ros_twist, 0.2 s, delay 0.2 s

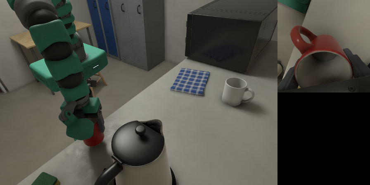R 537 -234 985, -1 0 -100, 78 62 0, 78. Camera 974 -391 1438, -58 54 -61, 73 68 -10

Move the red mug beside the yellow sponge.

twist: {linear: {x: 0.012, y: -0.124, z: -0.073}, angular: {x: 0.02, y: 0.00, z: -0.24}}
gripper: {position: 0.056}
